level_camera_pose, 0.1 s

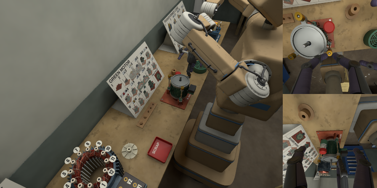R 255 681 845, -30 84 -45, 83 0 -56, 126, tips 0 -75 146, 0 74 147. L 235 676 736, 0 100 0, 56 0 83, 11, tips 0 14 146, 0 -13 147. Base. Camera 862, -7 76 65, 100 9 0
R564670461470584455583500444126t500500500i500500500 L559669434500600500556500583011t500500500i500500500 B500500500

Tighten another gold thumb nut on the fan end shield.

Ri500499500 L558669434500600500556500583003t500494500i500505500
